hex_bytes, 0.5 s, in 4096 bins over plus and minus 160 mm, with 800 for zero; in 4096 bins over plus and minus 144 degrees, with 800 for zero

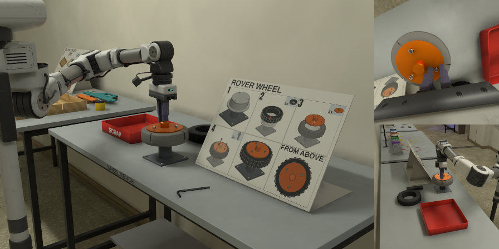R -81 313 1267, 1 100 0, -52 1 85, 16. Base. Camera 438, 0 25 97, 100 0 0

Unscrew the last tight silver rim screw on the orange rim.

7FD7FF8087FF80092FDBD800800800
